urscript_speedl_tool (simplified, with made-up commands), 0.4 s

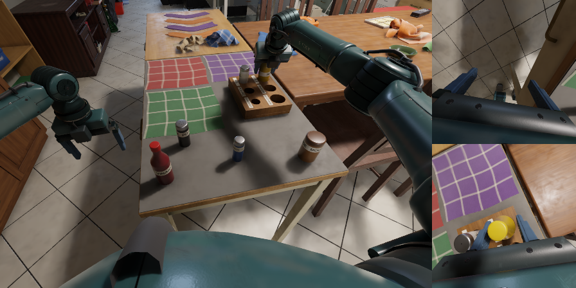R 179 356 690, -2 87 50, 100 0 3, 52. L -328 426 362, 0 100 0, 96 0 27, 110. Base. Head -16 48. Camera 1181, 0 74 67, 100 0 0

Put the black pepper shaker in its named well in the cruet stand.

right: speedl(in_tool([0.000, 0.000, -0.013, 0.00, 0.00, 0.00]), a=5)
right: rq_move(118)
left: speedl(in_tool([0.000, 0.000, 0.000, 0.00, 0.00, 0.00]), a=5)
left: rq_move(0)
set_base([0.000, 0.000, 0.000])
set_head([0.00, 0.00])
